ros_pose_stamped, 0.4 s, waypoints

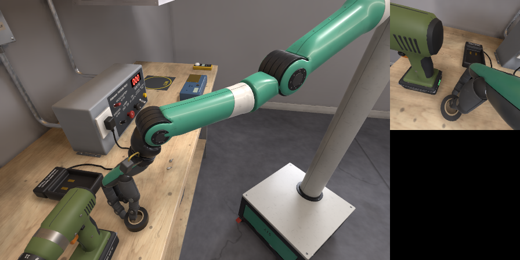R 923 -93 924, 11 37 -92, 59 -77 -24, 1, tips 21 42 154, 24 72 156, 9 55 92. Camera 935 260 1428, -44 -66 -60, -83 56 -1
pose: {position: {x: 0.9233, y: -0.0930, z: 0.9237}, orientation: {x: -0.935, y: -0.295, z: -0.108, w: 0.163}}
gripper: {position: 0.0012}
thumb: {thumb_x: 0.0214, thumb_y: 0.0419, thumb_z: 0.1536}
index: {index_x: 0.0243, index_y: 0.0725, index_z: 0.1556}
middle: {middle_x: 0.0086, middle_y: 0.0545, middle_z: 0.0921}

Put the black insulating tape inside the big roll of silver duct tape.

pose: {position: {x: 0.9218, y: -0.0929, z: 0.9280}, orientation: {x: -0.935, y: -0.295, z: -0.108, w: 0.163}}
gripper: {position: 0.0000}
thumb: {thumb_x: 0.0220, thumb_y: 0.0466, thumb_z: 0.1520}
index: {index_x: 0.0240, index_y: 0.0693, index_z: 0.1541}
middle: {middle_x: 0.0086, middle_y: 0.0538, middle_z: 0.0852}
